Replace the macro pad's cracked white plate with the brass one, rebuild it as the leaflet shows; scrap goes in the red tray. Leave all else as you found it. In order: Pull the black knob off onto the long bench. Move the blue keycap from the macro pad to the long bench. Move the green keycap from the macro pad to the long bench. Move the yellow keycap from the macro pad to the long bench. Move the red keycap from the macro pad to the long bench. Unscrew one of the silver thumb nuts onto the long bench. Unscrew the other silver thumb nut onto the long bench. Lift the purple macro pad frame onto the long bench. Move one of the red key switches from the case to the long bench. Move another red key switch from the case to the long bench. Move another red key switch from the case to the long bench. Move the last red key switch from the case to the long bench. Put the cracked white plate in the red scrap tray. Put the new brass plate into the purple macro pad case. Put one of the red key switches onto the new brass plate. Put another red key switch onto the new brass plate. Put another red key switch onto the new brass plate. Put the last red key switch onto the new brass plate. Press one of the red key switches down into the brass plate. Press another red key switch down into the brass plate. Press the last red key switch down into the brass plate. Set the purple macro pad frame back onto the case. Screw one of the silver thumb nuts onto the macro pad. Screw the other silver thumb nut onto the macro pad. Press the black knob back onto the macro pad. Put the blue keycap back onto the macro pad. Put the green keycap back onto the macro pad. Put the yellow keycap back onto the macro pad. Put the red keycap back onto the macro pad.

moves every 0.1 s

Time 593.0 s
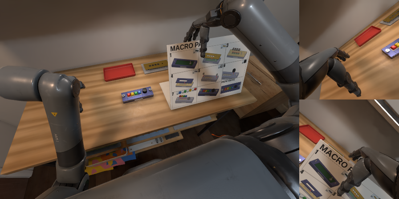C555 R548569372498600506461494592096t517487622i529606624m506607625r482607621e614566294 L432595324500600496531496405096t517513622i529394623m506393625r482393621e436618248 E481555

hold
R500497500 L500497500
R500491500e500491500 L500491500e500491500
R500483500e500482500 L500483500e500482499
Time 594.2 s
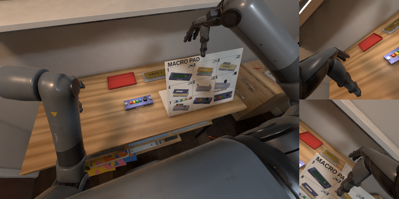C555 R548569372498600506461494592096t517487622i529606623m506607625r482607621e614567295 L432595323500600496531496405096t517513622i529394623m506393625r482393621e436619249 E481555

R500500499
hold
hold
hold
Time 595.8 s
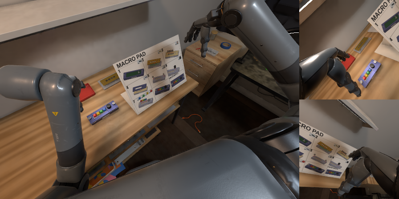C555 R549569372498600506461494592096t517487622i529606623m506607625r482607621e612567296 L432595324500600496531496405096t517513622i529394623m506393625r482393621e436618247 E481555

B499500473
R498500500 L498500499
R497500501
L498500499
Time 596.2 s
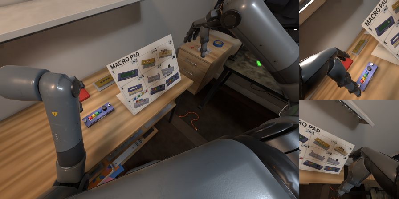C555 R548569372498600506461494592096t517487622i529606623m506607625r482607621e614567294 L432595324500600496531496405096t517513622i529394623m506393625r482393621e436618248 E481555

hold
hold
hold
hold
hold
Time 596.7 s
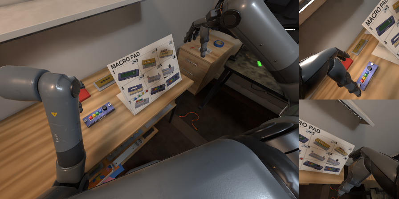C555 R548568372498600506461494592096t517487622i529606623m506607625r482607621e613567294 L432595323500600496531496405096t517513622i529394623m506393625r482393621e436618248 E481555

E508500
E532500
E565501
E596502
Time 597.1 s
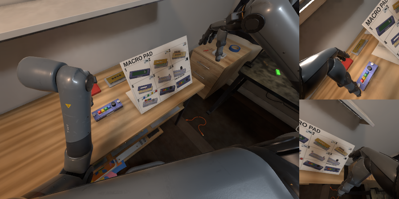C555 R569568363499600506476494597096t517487622i529606623m506607625r482607621e621566276 L446595333499600496516496401096t517513622i529394623m506393625r482393621e439618258 E490555

E616502
E618502
E601501
E568501
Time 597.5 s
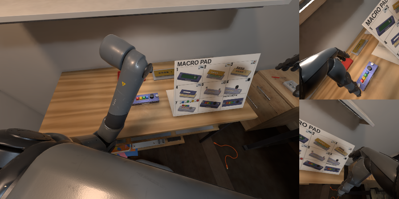C556 R619568318502600506523494597096t517487622i529606623m506607625r482607621e626566216 L496595348497600497469496405096t517513622i529394623m506393625r482393621e455618284 E517556

hold
hold
hold
hold
hold
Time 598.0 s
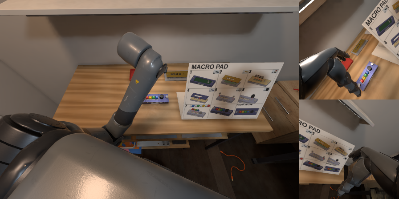C556 R625568308503600506531494595096t517487622i529606623m506607625r482607621e623566206 L505595348497600497461496408096t517513622i529394623m506393625r482393621e459618288 E522556

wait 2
Rm500497500
Rm500481498r501487501
Rm500453484r503461495
Ri500499500m500443461r505439469
Rm500458455r504447452
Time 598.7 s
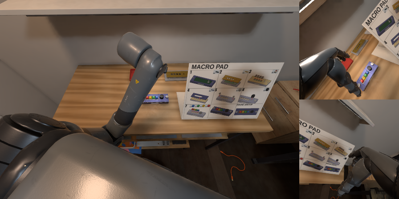C556 R625568308503600506531494595080t517487622i529606624m506562609r485567615e623566206 L505595348497600497461496408096t517513622i529394623m506393625r482393621e459618288 E522556

Rm500482466r501473452
hold
Rm500499495r500500490
Rr500500497
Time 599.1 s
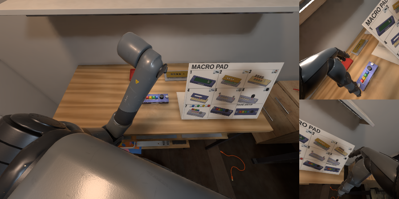C556 R625568308503600506531494595071t517487622i529605624m506544575r487540568e623566206 L505595348497600497461496408096t517513622i529394623m506393625r482393621e459618288 E522556

Lt509495502i500496498m500499500
Lt540471501i502485493m500489498r500496499
Lt559440486i503476486m500477494r499485494
Lt550416466i503470479m500463483r498477488
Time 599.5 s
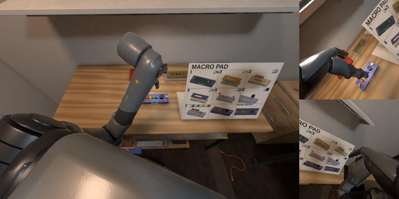C556 R625568308503600506531494595071t517487622i529605624m506544575r487540567e623566206 L505595348497600497461496408090t554489623i530383618m506382623r482388620e459618288 E522556

Lt509411453i503473477m500466480r497474484
Lt486438464i502485485m500482487
Lt485471482m500493493r499488491
Lt489492497i499504504m500502501
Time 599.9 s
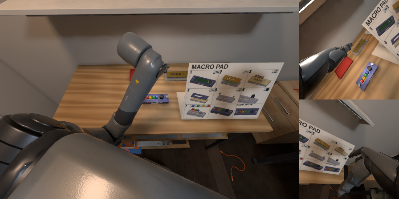C556 R625568308503600506531494595071t517487622i529605624m506544575r487540567e623566206 L505595348497600497461496408030t567402576i533360601m506351605r479360602e459618288 E522556

Lt494508507i497527520m500523514r501512508
Lt488522513i494558527m500576514r505556519
Lt479536511i492579518m500599478r508591494
Lt467544500i494565504m500577460r507583456
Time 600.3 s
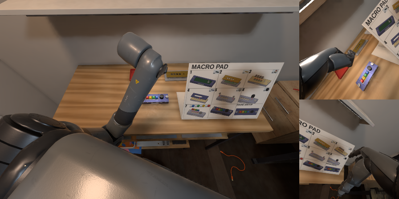C556 R625568308503600506531494595071t517487622i529605624m506544575r487540567e623566206 L505595348497600497461496408000t554419587i527414628m506423619r484413620e459618288 E522556

Lt470536494m500533460r503546447
Lt482521494
Li500501500m500502493
Rt500503501i500498501 Lt490502493i500497501m500501495
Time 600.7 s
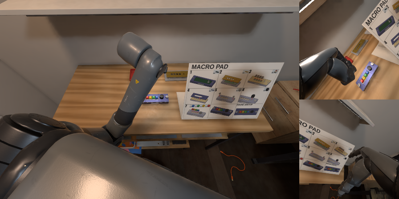C556 R625568308503600506531494595071t517487622i529605624m506544575r487540567e623566206 L505595348497600497461496408000t534452587i523461620m506456579r487459567e459618288 E522556

R495502501 L496504501t490503495e491501499
R488504503t500501500i500496501 L491510501t490502494e478503497
R478506506t500505501i499494501 L483518502t490502496i501492504e464504492
R470508508t500505501i499494501 L477525503t491502495i501493504e458504485
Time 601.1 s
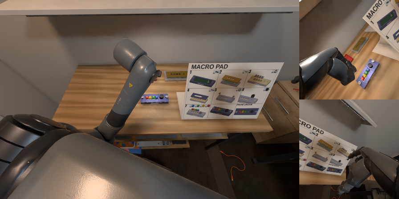C556 R619571309503600506531494595064t517491623i528599625m506544575r487540567e624566207 L500600348497600497461496408000t534453586i523465618m506456575r487459567e451619286 E522556

R466509509t500508501i500495500 L477527503500501499500t490502496e464505477
R465510509t500508501i500494500 L481525502501503498500t491502495i501493503
R466510509t500511500i499490500 L487519502503506497500t490502497i501492504
R466509509t500506501i500495501m500500499 L492512500505510495500t491500496
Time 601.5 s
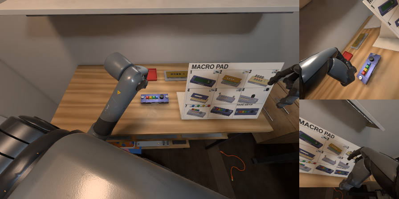C556 R604575313503600506531494595048t517502624i528590625m506544575r487540567e625563211 L493610349500600500455500411000t534456586i523465619m506456575r487459567e438621276 E522556

R470507509t500499500i500501500m500501500 L495507500505511494500t491501497
R477506506t500501500i500498500m500501500e502502514 L496505500503508495500t491501495
R482506505t500507499i499492499m500500501e498519518 L497505500503507497500t491500498
R483506505t500509499i499491499e487552533 L498504500503507497500t491501496
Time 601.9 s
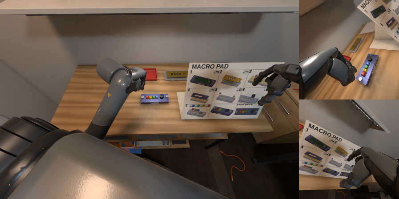C556 R594577316503600506531494595042t517506624i527585625m506544575r487540567e626565218 L492612349507600505444508418000t534455586i523464619m506456575r487459567e434621268 E522556

R479507506t500509500i499490500e472574549 L497505500503508496500
R471510508t500510500i500495500e465568552 L495508501504510495500
R466511509t500510500i499491500m500500499e464549545 L494509501505512494500t490501497
R464511507500499499500t500508500i500495500e467534534 L494508500505513493500t491500496
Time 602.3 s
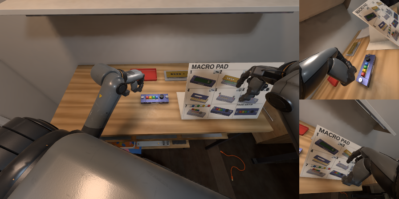C556 R584581319502600506531494595028t517516624i526578625m506544575r487540567e613591238 L490614349514599509434516426000t534455586i523464619m506456575r487459567e430620262 E522556

R465512506500497500500t500506500i500495500e475521523 L495508500505513493500t490501497
R466514506499495500500t500501500i500496500e485510516 L495508501505513493500t491501496
R467515507500494500500t500502499i500495499 L495508501505513493500t490501497
R467514507500494500500t501514497i499484496m500500498r500500498 L495509501505512493500t491501496
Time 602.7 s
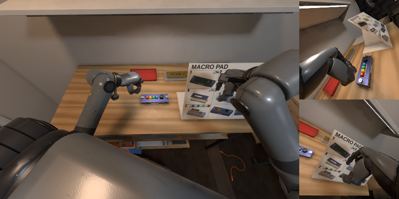C556 R567588322503600506524493597019t517521623i526570624m506544575r487540567e605597245 L488618349527595512422529444000t534455586i523464619m506456575r487459567e426618257 E522556

R467513506500494500500t500501500i500499500m500500501r500499500 L494510501505512494500t490501497
R467513506500494500500t500509499i499492499m500500499r500500499 L494509501505513494500t491501496
R467514507500494501500t499494501i501508502m500500501r500500501 L495508501505513493500t490501497
R466514508500494501500 L495508501505513493500t491501496
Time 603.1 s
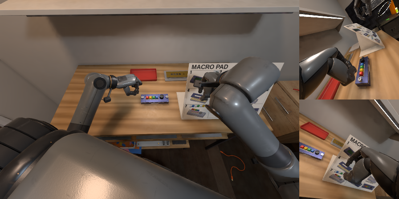C556 R553593325502600506516494599012t517527623i525566624m506544574r487540566e601598251 L486622349539591513417541462000t534455586i523464619m506456575r487459567e422617257 E522556

R466514507500494500500 L495509501505513493500t490501497e499500506
R466514507500493500500 L495509501505513493500t491501495
R469513506500494501500 L496508501505512494500t490501497
R474511505500495501500 L496507501504510495500t491501496
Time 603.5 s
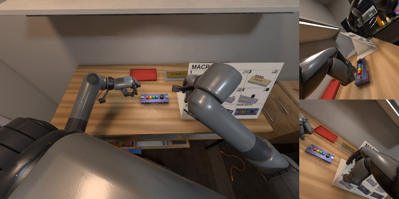C556 R538599328501600506507494600018t517522623i526571625m506544575r487540567e597599256 L484625350549586512416551481000t534455586i523464619m506456575r487459567e421617259 E522556

R480508504501497500500 L497506501502507496500t490501497
R486505503501497500500 L498504501502505498500t491501495
R492503502 L499502500501503499500t490501497
R497501501 Lt491501496
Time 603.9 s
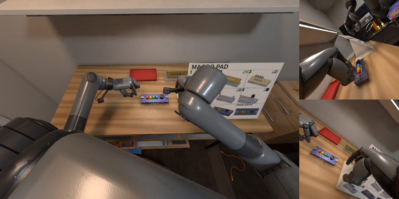C556 R533601329501600507503493600018t517522623i526571625m506544575r487540567e594600259 L483627350553584511417554488000t534455586i523464619m506456575r487459567e421617261 E522556

Lt490501497
L500500500500500500500t491501495
Lt490501497
Lt491501496
R498503502 L502500500t490501497
R493507505500502500500 L503500501t491501495
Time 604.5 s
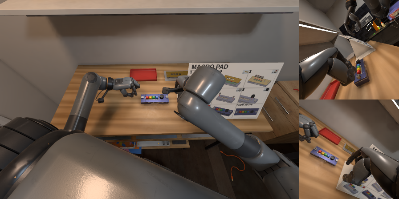C556 R532602330501600507504493600018t517522623i526571625m506544575r487540567e594600259 L484627350553584511417554488000t534455586i523464619m506456575r487459567e421617262 E522556

R488513510500503500500 L505501502t490501497
R483518516500504500500 L507502503500500499500t491501496
R480522518500504500500 L509502503t490501497
R479523518500504501500 L509503503t491501495
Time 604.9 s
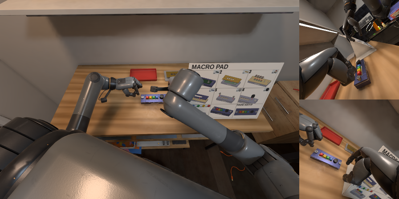C556 R525610336502600506509494599018t517522623i526571625m506544575r487540567e588601263 L487628351554584511417555488000t534455586i523464619m506456575r487459567e423617263 E522556

R480522517500504501500e486500511 L508503503t490501497
R481522518500504500500 L508502503t491501496
R484523520500503500500 L508503502500501499500t490501497
R488523522 L508505502t491501496
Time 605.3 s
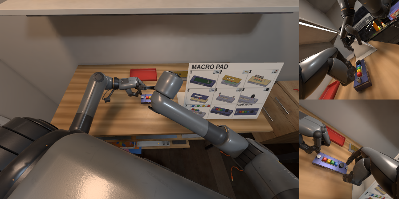C556 R518620345502600505515495599019t517522623i526571625m506544575r487540567e581601268 L490629352555583510418555489000t534455586i523464619m506456575r487459567e424618265 E522556

R491523523501501501500 L506507502t490501497
R492523525 L505508501t491501496
R494522522 L503508500t490501497
R496520516 L502507500t491501496
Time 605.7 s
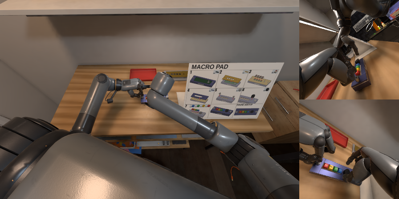C556 R514630354501600505515494599019t517522623i526571625m506544575r487540567e576600271 L492633353555583510418555489000t534455586i523464619m506456575r487459567e425618265 E522556

R498517509 L502506500t490501497
R500514503 L502504500t491501496
R501509500 Lt491501497
R500503500500500500500 Lt491501496
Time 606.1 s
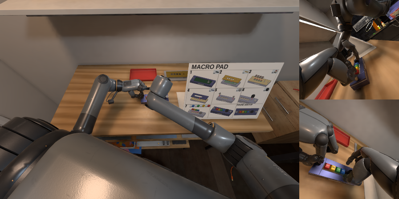C556 R514635356501600506515494599019t517522623i526571625m506544575r487540567e575601271 L493634353555583510418555489000t534455586i523464619m506456575r487459567e426619265 E522556

Lt490501497
R500500500 Lt491501496
Lt490501497
R500501499 Lt491501496
R500502499 L499501500t491501497
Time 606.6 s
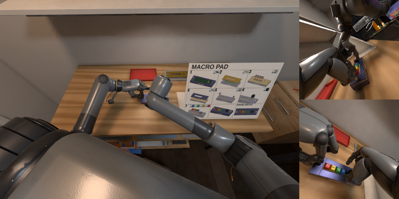C556 R514635356501600506515494599019t517522623i526571625m506544575r487540567e575601271 L493634353555583510418555489000t534455586i523464619m506456575r487459567e426619265 E522556

R500504499 L499502500501499500500t491501496
R500506499 L499502500t490501497
R499506499 L499502500t491501496
R499506498 L499502500t491501497
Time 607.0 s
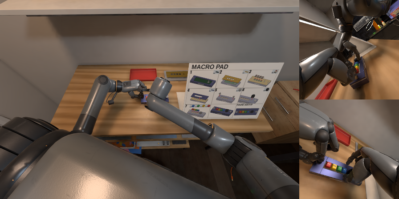C556 R514637355501600506515494599019t517522623i526571625m506544575r487540567e575602270 L492635353554583511418556488000t534455586i523464619m506456575r487459567e426619264 E522556

R499505499 L499501500t491501496
R500503499501500499500 L499501500t490501497
Re502498501 Lt491501496
Lt491501497
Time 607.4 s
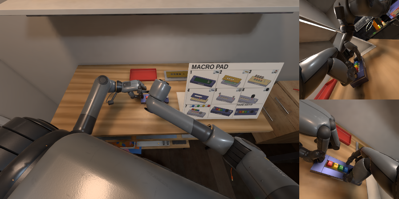C556 R514638355502600507515493599019t517522623i526571625m506544575r487540567e575602270 L492636353554583511418556488000t534455586i523464619m506456575r487459567e426619264 E522556

R500500500 Lt491501496
R500501500 Lt490501497
Lt491501496
L500501500
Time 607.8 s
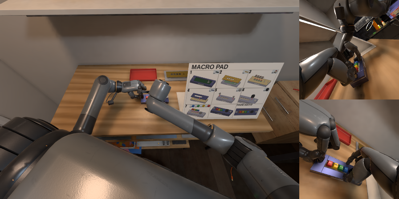C556 R514639355502600507515493599019t517522623i526571625m506544575r487540567e575602270 L492636353554583511418556488000t534455586i523464619m506456575r487459567e426619264 E522556

L501503500t491501495
L502505500t490501497
L502506500t491501495
L502508500t491500498i501490505
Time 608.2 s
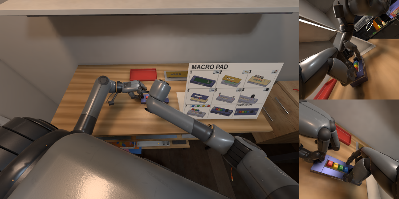C556 R514639355502600507515493599019t517522623i526571625m506544575r487540567e575602270 L492636353555583512418556488000t534455586i523465619m506456575r487459567e426619265 E522556

Lt491500496i501488505
Lt491501497i501487506
L502507501t491500495i501486506
Lt491500498i501484506
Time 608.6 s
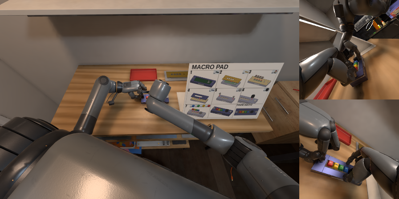C556 R514639355502600507515493599019t517522623i526571625m506544575r487540567e576602270 L492637354555583512418556489000t534456586i523464619m506456575r487459567e426619265 E522556

Lt491500495
Lt491500498i501482507
Lt491501496i502481507
Lt490501497i502480507
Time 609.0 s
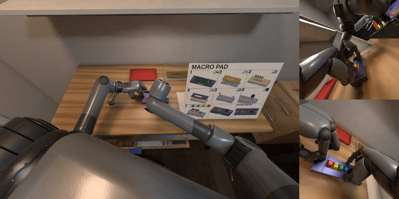C556 R514639355502600507515493599019t517522623i526571625m506544575r487540567e575602270 L492637354555583512418556489000t534455586i523462620m506456575r487459567e426619265 E522556

Lt491501495
Lt490502497i502480507
Lt491501495i502479507
Lt490502496i502478507
Ri500499500 Lt491502495i502477507
R501501501t500501500i500500501 L502506500t490502496i502476507
R501502501i500499500 L502506500t491502495i502477507
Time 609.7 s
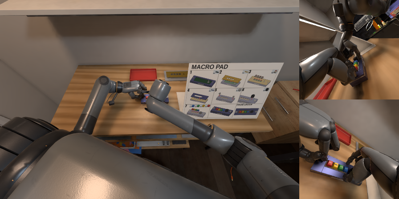C556 R514639355502600507515493599018t517522623i526570625m506544575r487540567e575602270 L492637354555583512418556489000t534453586i523459621m506456575r487459567e426619265 E522556

R500503502t501512498i499489497m500500499r500500499 L502507500t490502496i502476507
R500503501t500502500i500497499m500500501r500500501 Lt491502494i502476506
R499502500t501507499i500492498m500500499r500500499 L502503499500500499500t495501496i501493502
R500502500500500501500t502515496i499485495m500500497r500500497 L502503500t498501498i499511497
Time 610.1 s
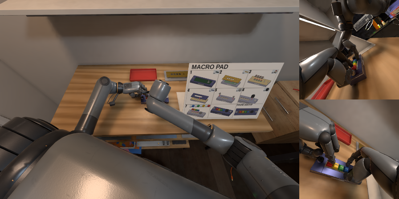C556 R514639355502600507515493599010t517528623i525565624m506544575r487540567e575602270 L493639353555583511418556488000t525455581i525435628m506456575r487459567e427619264 E522556

Rt500497501i500503501m500500501r500500501 L501504500i499517496
Rm500500501r500500501 L501504500i499515496
Rt499489503i501512504m500500502 L499505500i499513496
Rt499494501i500505501 L499507501i500505499
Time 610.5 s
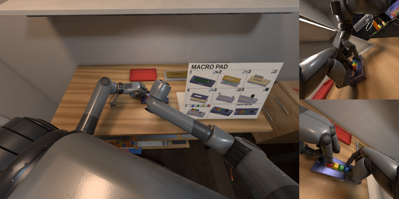C556 R513639356501600507515493599010t517529623i525565624m506544575r487540567e575602270 L493639354556582512418557489000t523456581i524445626m506456575r487459567e427619265 E522556

R500502501i500501500 Li500504499
hold
L500508501
hold
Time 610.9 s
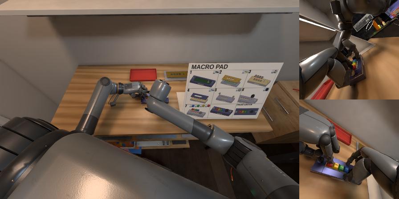C556 R513639356501600507515493599015t516524623i525568625m506544575r487540567e575602270 L493639354556582512419557489000t523456581i524443627m506456575r487459567e427619265 E522556

Rt500501500 L500507500
L500507500
Rt501505500i500497500
Rt500505500 L500508500
Ri499496500
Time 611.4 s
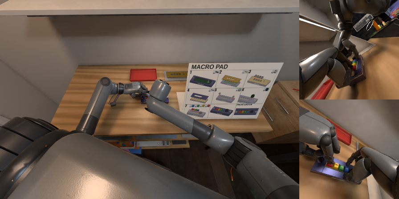C556 R513639356501600507515493599011t517527623i525566625m506544575r487540567e575602270 L494639354556582512419557489000t523456581i524443627m506456575r487459567e427619265 E522556

Rt500504500i500496500 L499508501
Rt500504500i500496500 L499508501
Rt500504500i500496500
Rt500504500i500496500
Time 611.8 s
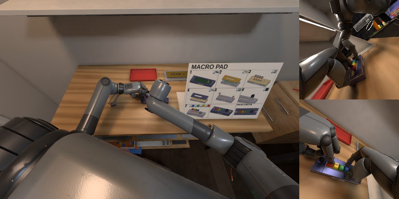C556 R513639356501600507515493599005t517531624i525562625m506544575r487540567e575602270 L494640354556582512419557489000t523456581i524442627m506456575r487459567e427619265 E522556

Rt500504500i500496500
Rt500504500i500495500
Rt500504500i500495500 L499509501
Rt500504500i499495500
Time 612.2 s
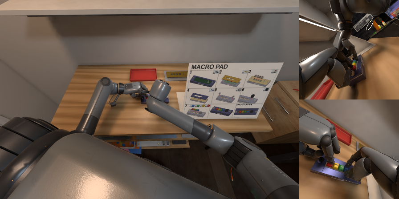C556 R513639356501600507515493599000t517535624i524557625m506544575r487540567e575602270 L494640354556582512419557489000t523456581i524442627m506456575r487459567e427619265 E522556

Rt500501499i500497499
Rt501510497i499490496m500500499r500500499
Rt502517494i498482492m500500497r500500497
Rt502521493i498479491
